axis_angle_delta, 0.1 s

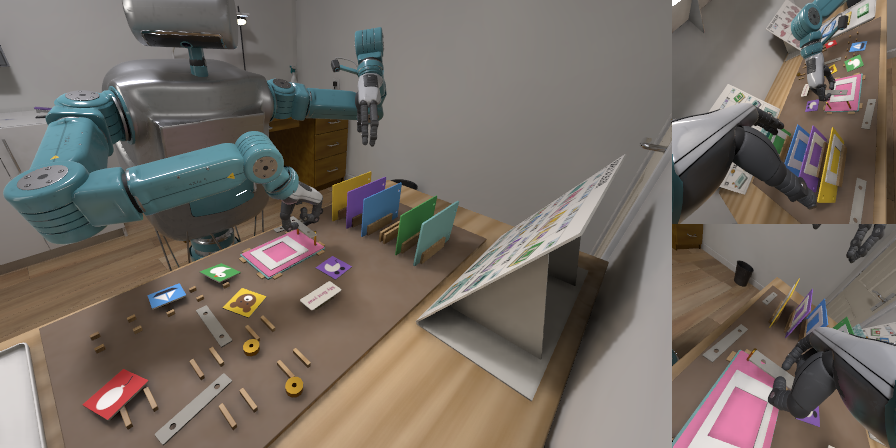R 480 17 866, -11 0 -99, 14 99 -1, 6, tips 18 31 107, 18 61 108, 6 44 64. L 442 257 1031, 0 0 -100, -76 65 0, 96, tips 15 12 123, 21 -106 124, 4 -106 125. Base. Camera 934 -351 1230, -59 62 -52, 71 70 4

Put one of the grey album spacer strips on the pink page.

right position: -1.5 2.5 -0.5; rotation: 0.14 0.11 0.98 6.6; gripper: 0.0; thumb: 0.0 0.5 -0.3; index: 0.1 -0.6 -0.3; middle: 0.0 0.0 0.0
left position: 0.0 0.0 0.0; rotation: -0.94 -0.34 -0.05 0.1
base: 0.0 0.0 0.0
